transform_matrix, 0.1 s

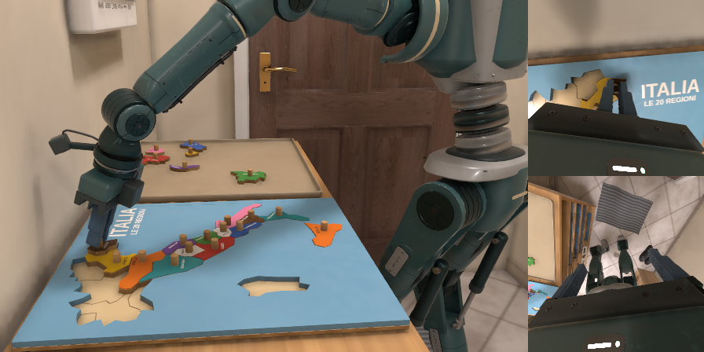R 331 -120 331, 0 0 -100, 0 -100 0, 110. L 107 821 44, 26 23 -94, 67 -75 0, 10. Base. Camera -607 1014 375, 77 -55 -32, -59 -81 0
right matrix: 1.000 0.000 0.000 0.331 0.000 -1.000 0.001 -0.120 0.000 -0.001 -1.000 0.331; gripper: 0.110
left matrix: 0.700 0.665 0.260 0.107 0.624 -0.747 0.230 0.821 0.347 0.001 -0.938 0.044; gripper: 0.010
base: 0.000 0.000 0.000

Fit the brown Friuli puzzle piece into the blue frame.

right matrix: 1.000 0.000 0.000 0.331 0.000 -1.000 0.000 -0.120 0.000 0.000 -1.000 0.331
left matrix: 0.700 0.665 0.260 0.107 0.624 -0.747 0.230 0.821 0.347 0.001 -0.938 0.042; gripper: 0.001
